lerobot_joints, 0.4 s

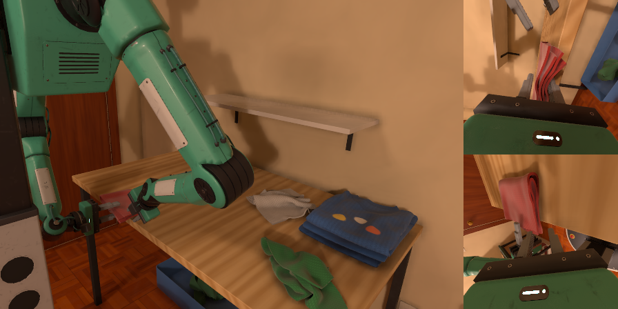R joints 18 33 -89 98 40 -21 59, 237 32 43, -1 74 -67, 10 -67 -73, 32. L joints -2 23 -94 68 -88 -94 45, 227 141 20, 100 0 -4, -4 0 -100, 32. Torso joints 879. Base. Camera -223 -848 584, 69 65 -32, 69 -72 4
{"right_j1.pos": 18.1, "right_j2.pos": 32.5, "right_j3.pos": -89.2, "right_j4.pos": 97.5, "right_j5.pos": 40.4, "right_j6.pos": -20.5, "right_j7.pos": 58.8, "right_grip.pos": 29, "left_j1.pos": -2.1, "left_j2.pos": 23.0, "left_j3.pos": -94.5, "left_j4.pos": 67.9, "left_j5.pos": -88.4, "left_j6.pos": -93.9, "left_j7.pos": 45.2, "left_grip.pos": 29, "t1.pos": 879.0, "forward.pos": 0.0, "left.pos": 0.0, "turn_left.pos": 0.0}

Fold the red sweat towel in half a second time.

{"right_j1.pos": 16.5, "right_j2.pos": 31.8, "right_j3.pos": -88.4, "right_j4.pos": 95.7, "right_j5.pos": 42.7, "right_j6.pos": -17.9, "right_j7.pos": 60.5, "right_grip.pos": 29, "left_j1.pos": -2.1, "left_j2.pos": 23.0, "left_j3.pos": -94.5, "left_j4.pos": 67.8, "left_j5.pos": -88.4, "left_j6.pos": -93.9, "left_j7.pos": 45.2, "left_grip.pos": 29, "t1.pos": 879.1, "forward.pos": 0.0, "left.pos": -0.1, "turn_left.pos": 0.0}
